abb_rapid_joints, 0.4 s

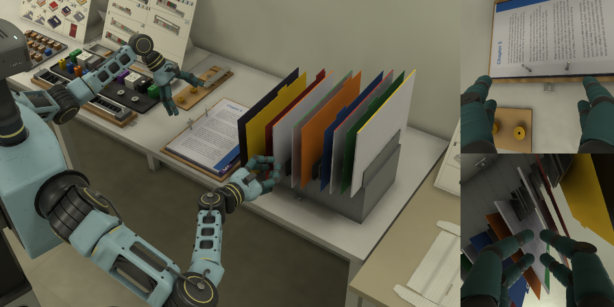R joints 30 64 -58 120 -31 -41 32, 581 -223 160, 98 16 -12, -10 90 43, 6, tips 19 -12 131, 19 11 131, -19 11 131, -19 -12 131. L joints 45 27 -15 68 57 -87 16, 635 259 96, 32 -44 -84, -94 -23 -24, 112, tips 19 66 131, 19 -66 131, -19 -66 131, -19 66 131. Torso joints 673. Base. Camera -123 -1065 1211, 42 61 -67, 79 -62 -7
T_ROB_R: MoveAbsJ [30.5,64.5,-57.7,119.6,-31.1,-40.7,31.5], vmax, fine, tool0;
T_ROB_R: g_MoveTo 6.3;
T_ROB_R: Set_thumb [18.6,-11.6,131.3];
T_ROB_R: Set_index [18.6,10.9,130.8];
T_ROB_R: Set_middle [-18.6,11.1,131.0];
T_ROB_R: Set_ring [-18.6,-11.6,130.8];
T_ROB_L: MoveAbsJ [45.2,27.3,-15.1,67.7,57.0,-86.6,16.0], vmax, fine, tool0;
T_ROB_L: g_MoveTo 111.7;
T_ROB_L: Set_thumb [18.6,66.1,131.0];
T_ROB_L: Set_index [18.6,-66.1,131.1];
T_ROB_L: Set_middle [-18.6,-66.0,131.1];
T_ROB_L: Set_ring [-18.6,66.1,131.0];
Set_torso [673.2];
Set_base [0.0,0.0,0.0];

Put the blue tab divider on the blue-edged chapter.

T_ROB_R: MoveAbsJ [27.5,76.2,-48.1,107.6,-59.6,-20.9,46.6], vmax, fine, tool0;
T_ROB_R: g_MoveTo 6.0;
T_ROB_R: Set_thumb [18.6,-11.4,130.6];
T_ROB_R: Set_index [18.6,11.2,130.9];
T_ROB_R: Set_middle [-18.6,11.3,131.1];
T_ROB_R: Set_ring [-18.6,-11.8,130.9];
T_ROB_L: MoveAbsJ [45.3,27.2,-15.2,67.7,57.0,-86.6,16.0], vmax, fine, tool0;
T_ROB_L: Set_middle [-18.6,-66.1,131.0];
Set_base [0.0,0.1,0.0];
